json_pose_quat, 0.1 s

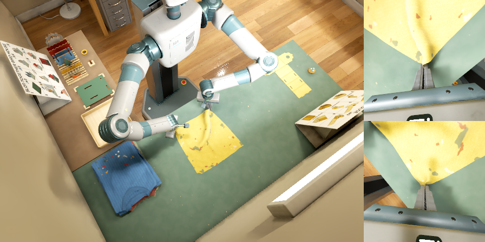R 365 -287 26, -9 14 -99, 59 -79 -17, 2. L 399 -13 23, 14 11 -98, -77 -61 -18, 2. Base. Camera 750 -570 1452, -26 24 -94, 66 75 1
{"right": {"position": [0.365, -0.287, 0.026], "rotation": [0.081, -0.945, -0.315, 0.022], "gripper": 0.002}, "left": {"position": [0.399, -0.013, 0.023], "rotation": [0.079, -0.897, 0.432, -0.042], "gripper": 0.002}, "base": [0.000, 0.000, 0.000]}

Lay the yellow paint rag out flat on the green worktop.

{"right": {"position": [0.370, -0.290, 0.022], "rotation": [0.083, -0.945, -0.315, 0.025], "gripper": 0.000}, "left": {"position": [0.404, -0.015, 0.020], "rotation": [0.079, -0.898, 0.432, -0.037], "gripper": 0.000}, "base": [-0.002, 0.000, 0.000]}
